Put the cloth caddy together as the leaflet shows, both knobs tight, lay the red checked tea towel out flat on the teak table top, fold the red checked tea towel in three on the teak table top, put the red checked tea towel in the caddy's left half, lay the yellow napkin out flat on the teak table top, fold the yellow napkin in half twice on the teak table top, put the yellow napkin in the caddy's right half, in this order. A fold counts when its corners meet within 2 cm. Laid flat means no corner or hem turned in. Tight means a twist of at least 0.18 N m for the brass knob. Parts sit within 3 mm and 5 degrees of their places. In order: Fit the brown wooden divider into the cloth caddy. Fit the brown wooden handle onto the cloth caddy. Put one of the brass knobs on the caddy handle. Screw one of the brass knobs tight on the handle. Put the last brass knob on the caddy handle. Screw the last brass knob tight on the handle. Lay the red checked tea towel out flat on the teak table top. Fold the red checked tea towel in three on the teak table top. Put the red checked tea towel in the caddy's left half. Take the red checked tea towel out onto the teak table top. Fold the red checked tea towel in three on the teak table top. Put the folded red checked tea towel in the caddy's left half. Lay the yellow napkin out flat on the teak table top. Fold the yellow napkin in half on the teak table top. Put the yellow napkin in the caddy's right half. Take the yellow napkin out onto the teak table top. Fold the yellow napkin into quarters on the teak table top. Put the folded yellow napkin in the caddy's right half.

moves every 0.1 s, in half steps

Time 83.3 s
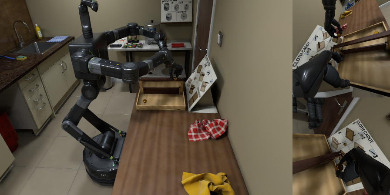C533 R544659571499600500583501556014t515527624i515566625m506545563r490543556l478542551e471612498 L529657626499600503454497589069t515495625i524411625m506411625r490459566l478461560e463603701

R551490540500502500500
R547496540
R538504540
R528512533501502498500
R521514525
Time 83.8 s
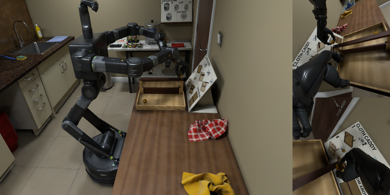C533 R555660582498600500583501555013t515527624i515566625m506545563r490543556l478542551e476612515 L529657626499600503454497589069t515495625i524411625m506411625r490459566l478461560e463603701

R513510514
hold
hold
hold
hold
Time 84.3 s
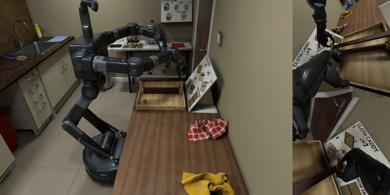C533 R557662583499600501584501555013t515527624i515566625m506545563r490543556l478542551e476613519 L529657625499600503454497589069t515495625i524411625m506411625r490459566l478461560e463603701

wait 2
R501498498
hold
R501500498
hold
R498500499
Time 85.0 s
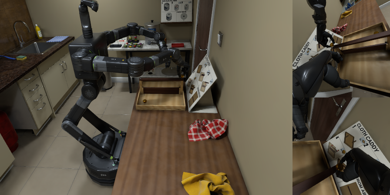C533 R558662583499600501584501555013t515527624i515566625m506545563r490543556l478542551e476613519 L529657626499600503454497589069t515495625i524411625m506411625r490459566l478461560e463603701

R496500498
R497502496
hold
R499500497
R498500499
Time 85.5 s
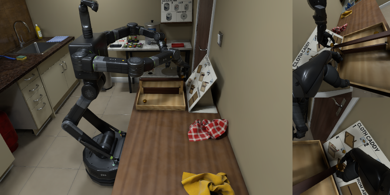C533 R558663583499600501584501555013t515527624i515566625m506545563r490543556l478542551e476614519 L529657625499600503454497589069t515495625i524411625m506411625r490459566l478461560e463603701

R498500499
R496500498
R496500498
R496500498
R496500498
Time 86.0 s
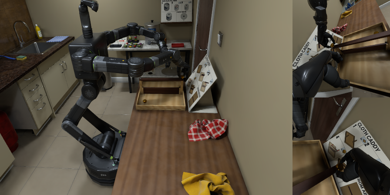C533 R558664583499600501584501555014t515527624i515566625m506545563r490543556l478542551e476614520 L529657626499600503454497589069t515495625i524411625m506411625r490459566l478461560e463603701

R496500498
hold
R496502498
hold
R496496498
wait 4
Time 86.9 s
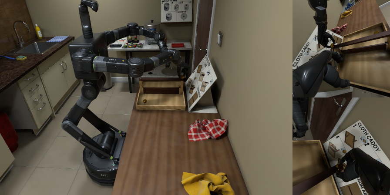C533 R558664583499600501584500555014t515527624i515566625m506545563r490543556l478542551e476614519 L529657625499600503454497589069t515495625i524411625m506411625r490459566l478461560e463603701

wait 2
R496498498
R496500498
hold
R496502498500502500500
R496502498500516500500
R496500498499534502500
R499500497499546502500
R498500499500548500500
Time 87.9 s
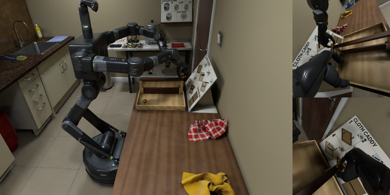C533 R558664583499600501592501539013t514527624i515566625m506545563r490543556l478542551e477613520 L529657626499600503454497589069t515495625i524411625m506411625r490459566l478461560e463603701

R497500496500550500500
R496500498500550500500
R496500498500550500500
R496500498498548499500
R496500498497548501500
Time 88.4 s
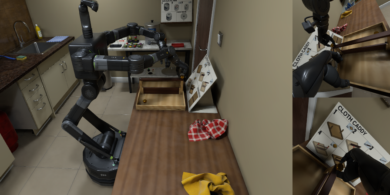C533 R558664583500600501600500498013t514527624i516566625m506545563r490543556l478542551e477612525 L529657626499600503454497589069t515495625i524411625m506411625r490459566l478461560e463603701

R496500498499550502500
R497500496500550500500
R496498498500550500500
R496498498500550500500
R496500498500548500500
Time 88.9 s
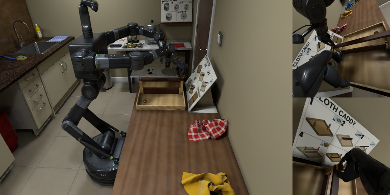C533 R558664583500600501590501457014t515527624i516566625m506545563r490543556l478542551e477611538 L529657626499600503454497589069t515495625i524411625m506411625r490459566l478461560e463603701

R496500498500532500500
hold
hold
hold
R496498498
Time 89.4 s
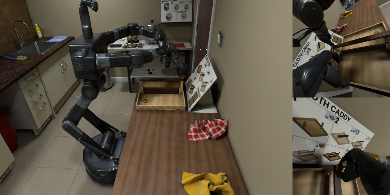C533 R558664583500600501583501445014t515527624i516566625m506545563r490543556l478542551e476611543 L529657625499600503454497589069t515495625i524411625m506411625r490459566l478461560e463603701

Rt503513497
hold
R496498498500500500500
hold
hold
R496496498
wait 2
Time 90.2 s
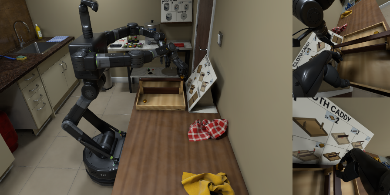C533 R558664583500600501583501445014t515527624i516566625m506545563r490543556l478542551e476611543 L529657625499600503454497589069t515495625i524411625m506411625r490459566l478461560e463603701

R496496500
hold
hold
hold
hold
hold
hold
hold
R496498498
R497498496
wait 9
R497500496
hold
hold
Rt501508498i501492498m500500501
Rt500499500i500501500m500500502r500499501l500500501
Rt499495500i500505500r500499502l500499502
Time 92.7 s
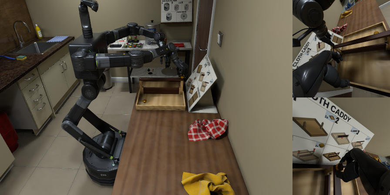C533 R558664582500600501583501445015t516526624i516567625m506545564r490543556l478542551e476611543 L529657626499600503454497589069t515495625i524411625m506411625r490459566l478461560e463603701

Rt495497500i504504500m500500503r500499503
Rt489500500i510501500l501499502
Rt485505500i515495500m500500502r500500502
R496496498t486508500i514492500m500500502l501500502
Rt494509500i507492500r500500501
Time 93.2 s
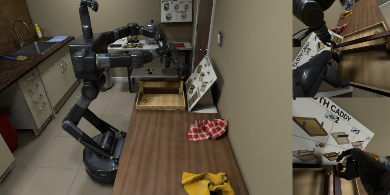C533 R558664582500600501583501445011t498529625i532564625m506545567r490542559l478541554e476611543 L529657625499600503454497589069t515495625i524411625m506411625r490459566l478461560e463603701

Rt502510500i499491499r500500501
Rt508511499i494490498r500500501
Rt510507500i494492498m500500501
hold
Rt510505500i495494498r500500501l500500501
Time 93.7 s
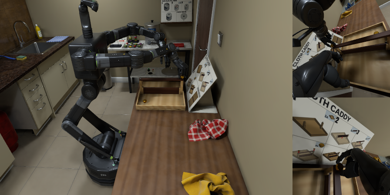C533 R558664582500600501583501445006t501532625i530560625m506545569r490542560l478541555e476611543 L529657626499600503454497589069t515495625i524411625m506411625r490459566l478461560e463603701

Rt510506498i493494497
Rt511506498i492495497
Rt512507498i492494497
Rt512508497i493493497
Rt512510497i494492497
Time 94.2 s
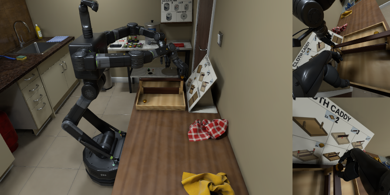C533 R558664582500600501583501445013t510527625i519565625m506545569r490542561l478541556e476611543 L529657625499600503454497589069t515495625i524411625m506411625r490459566l478461560e463603701

Rm500500501
R496496498t505501500i496501500
Rt503498500i498503500
Rt503496500i499505500
Rt500497500i501503500
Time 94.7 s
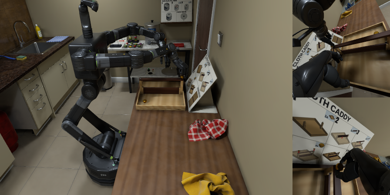C533 R558664582500600501583501445019t517524625i515570625m506545570r490542561l478541556e476611543 L529657626499600503454497589069t515495625i524411625m506411625r490459566l478461560e463603701

Rt492499500i507501500
Rt485503500i514497500
Rt483508500i516493500
Rt489509500i511492500
Rt498510499i503491499
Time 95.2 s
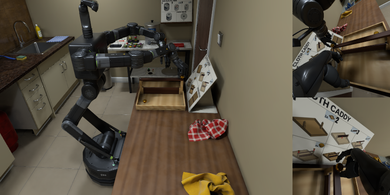C533 R558664582500600501583501445009t498530625i533563625m506545570r490542561l478541556e476611543 L529657626499600503454497589069t515495625i524411625m506411625r490459566l478461560e463603701

Rt506511499i496490498
Rt508511499i493489498
Rt509506500i494493498
Rt509505500
Rt510505499i494494497
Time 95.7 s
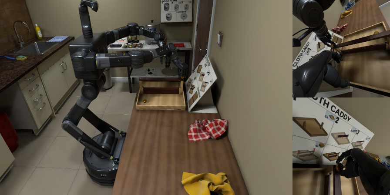C533 R558664582500600501583501445006t501532625i529560625m506545570r490542561l478541556e476611543 L529657626499600503454497589069t515495625i524411625m506411625r490459566l478461560e463603701

Rt511506498i493494497
Rt512507498i492494497
Rt512508497i492494497
Rt512509497i493492497
Rt511510497i495491497
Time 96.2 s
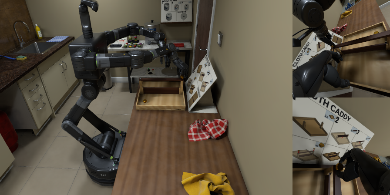C533 R558664582500600501583501445013t513527625i518565625m506545570r490542561l478541556e476611543 L529657625499600503454497589069t515495625i524411625m506411625r490459566l478461560e463603701

hold
Rt504500500i498502500
Rt502497499i499505500
Rt501496499i499505500
Rt495498500i505503500
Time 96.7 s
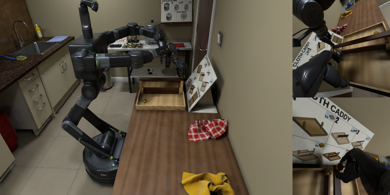C533 R558664582500600501583501445019t517524624i515570625m506545570r490542561l478541556e476611543 L529657626499600503454497589069t515495625i524411625m506411625r490459566l478461560e463603701

Rt487501500i511499500
Rt482506500i516494500
Rt485508500i514492500
Rt494509500i506491500
Rt503510500i498490499
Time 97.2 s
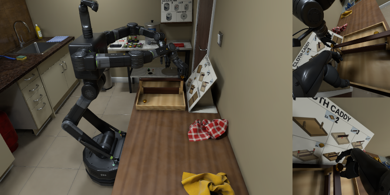C533 R558664582500600501583501445007t498532624i533562625m506545570r490542561l478541556e476611543 L529657626499600503454497589069t515495625i524411625m506411625r490459566l478461560e463603701

Rt508511499i493489497
Rt509507500i494492498
Rt509506500i494494498
Rt510505500
Rt511506499i494494497
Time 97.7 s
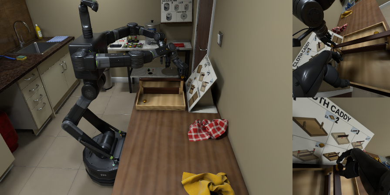C533 R558664582500600501583501445007t502531625i528561626m506545570r490542561l478541556e476611543 L529657626499600503454497589069t515495625i524411625m506411625r490459566l478461560e463603701

Rt512506498i493494497
Rt512507498i492494497
Rt512508497i492493497
Rt511510497i493492497
Rt510511497
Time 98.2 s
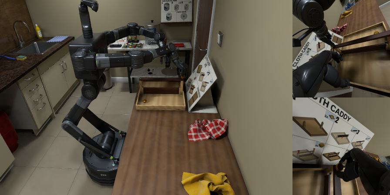C533 R558664582500600501583501445014t514527625i516566625m506545570r490542561l478541556e476611543 L529657625499600503454497589069t515495625i524411625m506411625r490459566l478461560e463603701

Rt505500500i497501500
Rt503498499i499503500
Rt501496499i499505500
Rt497497500i502503500
Rt490499500i509501500
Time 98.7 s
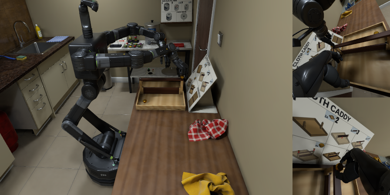C533 R558664582500600501583501445020t515523624i516570625m506545570r490542561l478541556e476611543 L529657626499600503454497589069t515495625i524411625m506411625r490459566l478461560e463603701

Rt484504500i515496500
Rt484508500i516492500
Rt490509500i509492500
Rt500510500i501491499
Rt507511499i495490498
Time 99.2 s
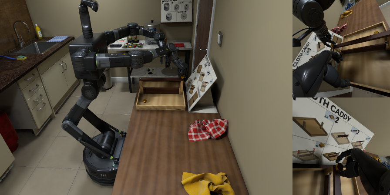C533 R558664582500600501583501445005t499533625i532560625m506545570r490542561l478541556e476611543 L529657626499600503454497589069t515495625i524411625m506411625r490459566l478461560e463603701

Rt509510499i494490497
Rt509506500i495493498
Rt509505500i494494498
Rt510505499i493494497
Rt512506498i493494497
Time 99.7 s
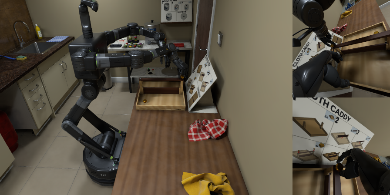C533 R558664582500600501583501445008t503531625i527562625m506545570r490542561l478541556e476611543 L529657626499600503454497589069t515495625i524411625m506411625r490459566l478461560e463603701

Rt512507498i493494497
Rt513508497i493493497
Rt512509497i493492497
Rt510510497i494491497
Rt508511498i497491498
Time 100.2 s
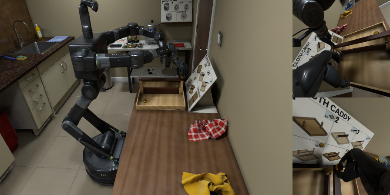C533 R558664582500600501583501445014t514527625i516565625m506545570r490542561l478541556e476611543 L529657625499600503454497589069t515495625i524411625m506411625r490459566l478461560e463603701

Rt504499500i498502500
Rt502496500i499505500
Rt500496500i500505500
Rt493498500i506502500
Rt486502500i513498500
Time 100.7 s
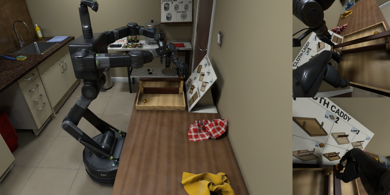C533 R558664582500600501583501445020t513523625i518570625m506545570r490542561l478541556e476611543 L529657626499600503454497589069t515495625i524411625m506411625r490459566l478461560e463603701

Rt483507500i516493500
Rt487509500i512492500
Rt496510499i504491499
Rt505511499i497490498
Rt509511499i494490498
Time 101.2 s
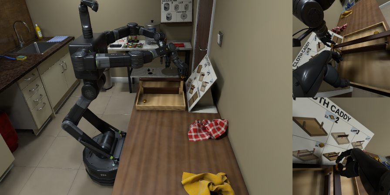C533 R558664582500600501583501445004t499534624i531559625m506545570r490542561l478541556e476611543 L529657626499600503454497589069t515495625i524411625m506411625r490459566l478461560e463603701

Rt509506500
Rt509505500i494494498
Rt510505499
Rt511506499i493494497
Rt512506498i493494497
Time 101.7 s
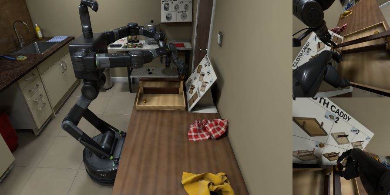C533 R558664582500600501583501445009t504530625i526562625m506545570r490542561l478541556e476611543 L529657625499600503454497589069t515495625i524411625m506411625r490459566l478461560e463603701

Rt512507498i492494497
Rt512508497i493493497
Rt511510497i494492497
Rt509511497
Rt504500500i497501500
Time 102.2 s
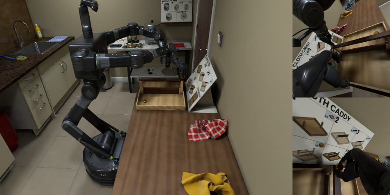C533 R558664582500600501583501445014t515527625i516566625m506545570r490542561l478541556e476611543 L529657625499600503454497589069t515495625i524411625m506411625r490459566l478461560e463603701

Rt503497499i499504500
Rt502496499i499505500
Rt497497500i503503500
Rt489500500i510500500
Rt483505500i516495500
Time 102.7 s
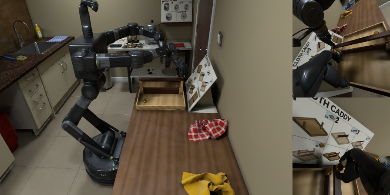C533 R558664582500600501583501445019t510523624i522570625m506545570r490542561l478541556e476611543 L529657626499600503454497589069t515495625i524411625m506411625r490459566l478461560e463603701

Rt484509500i515492500
Rt492509500i507491500
Rt501510500i499491499
Rt508511500i494490498
Rt509507500i494492498
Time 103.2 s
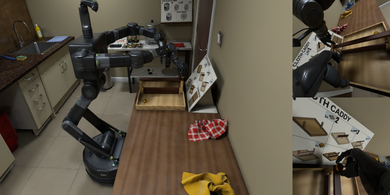C533 R558664582500600501583501445004t500534625i530560625m506545570r490542561l478541556e476611543 L529657626499600503454497589069t515495625i524411625m506411625r490459566l478461560e463603701

Rt509506500
Rt510505499i495494497
Rt510506499i494494497
Rt511506498i493494497
Rt512507498i492494498
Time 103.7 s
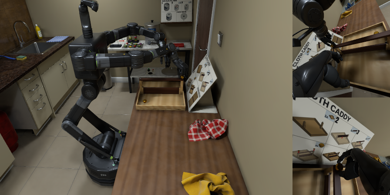C533 R558664582500600501583501445010t505529625i525563625m506545570r490542561l478541556e476611543 L529657625499600503454497589069t515495625i524411625m506411625r490459566l478461560e463603701

R496498498t512508497i492493497
Rt512509497i493492497
Rt510510497
Rt505500500i497500500
Rt503498500i498503500
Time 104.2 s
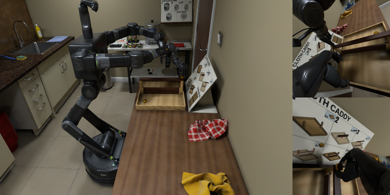C533 R558664582500600501583501445015t515526625i515567625m506545570r490542561l478541556e476611543 L529657625499600503454497589069t515495625i524411625m506411625r490459566l478461560e463603701

Rt503496500i499505500
Rt499497500i501504500
Rt492499500i508501500
Rt484504500i514497500
Rt483508500i516493500
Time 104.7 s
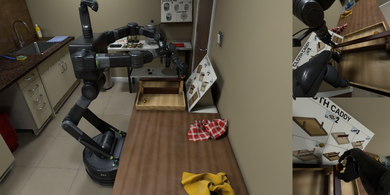C533 R558664582500600501583501445017t506525625i526569625m506545570r490542561l478541556e476611543 L529657626499600503454497589069t515495625i524411625m506411625r490459566l478461560e463603701

Rt489509500i511492500
Rt498510499i502491499
Rt506511499i496490498
Rt508510499i493489498
Rt509506500i494493498
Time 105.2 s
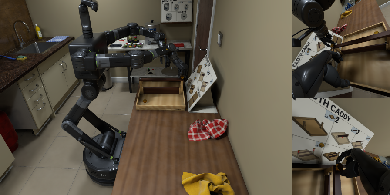C533 R558664582500600501583501445003t500534624i530560625m506545570r490542561l478541556e476611543 L529657626499600503454497589069t515495625i524411625m506411625r490459566l478461560e463603701

Rt509505500
Rt510505499i494494497
Rt511506498i493494497
Rt512506498i492494497
Rt512507498i492493497
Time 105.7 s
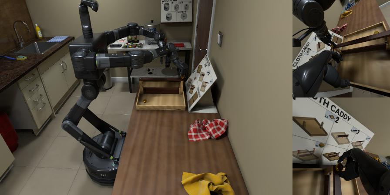C533 R558664582500600501583501445011t507529625i523564625m506545570r490542561l478541556e476611543 L529657625499600503454497589069t515495625i524411625m506411625r490459566l478461560e463603701

Rt512509497i493492497
Rt511510497i495491497
hold
Rt504500500i498502500
Rt502497500i499505500
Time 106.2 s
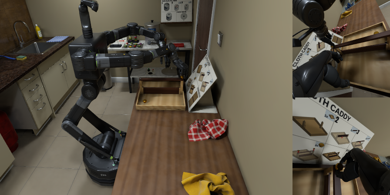C533 R558664582500600501583501445015t516526625i515567625m506545570r490542561l478541556e476611543 L529657625499600503454497589069t515495625i524411625m506411625r490459566l478461560e463603701

Rt501496500
Rt495498500i505503500
Rt487501500i512499500
Rt483506500i516494500
Rt485508500i514492500
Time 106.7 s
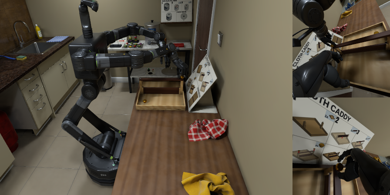C533 R558664582500600501583501445015t502526625i529567625m506545570r490542561l478541556e476611543 L529657626499600503454497589069t515495625i524411625m506411625r490459566l478461560e463603701

Rt494509499i505491499
Rt503510499i498490498
Rt508511499i493489498
Rt509507500i494492499
Rt509506500i495493498
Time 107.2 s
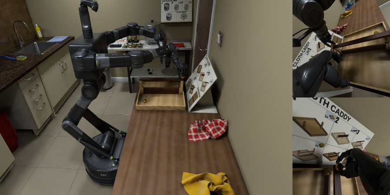C533 R558664582500600501583501445005t500533625i530560626m506545570r490542561l478541556e476611543 L529657626499600503454497589069t515495625i524411625m506411625r490459566l478461560e463603701

Rt510505500i495494498
Rt510506499i494494497
Rt511506498i493494497
Rt511507498i493494497
Rt511508497i493493497
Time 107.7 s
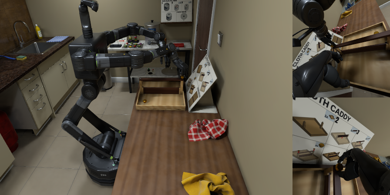C533 R558664582500600501583501445011t507529625i523564625m506545570r490542561l478541556e476611543 L529657625499600503454497589069t515495625i524411625m506411625r490459566l478461560e463603701

Rt511509497i494492497
Ri495491497
Rt504500500i497501500
Rt502497500i499504500
Rt501496500i501505500
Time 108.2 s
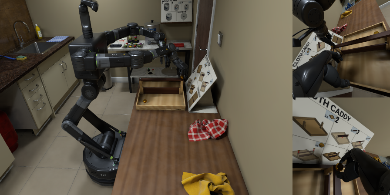C533 R558664582500600501583501445017t514525625i517568625m506545570r490542561l478541556e476611543 L529657625499600503454497589069t515495625i524411625m506411625r490459566l478461560e463603701

Rt498497500i504503500
Rt491500500i508500500
Rt486505500i513495500
Rt486508500i513492500
Rt492509500i507492500
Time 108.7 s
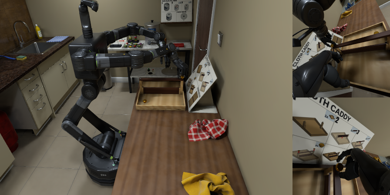C533 R558664582500600501583501445012t499528625i532565625m506545570r490542561l478541556e476611543 L529657626499600503454497589069t515495625i524411625m506411625r490459566l478461560e463603701

Rt501510500i500492499
Rt507511499i494490498
Rt509510499i494490498
Rt509506499i495493498
hold
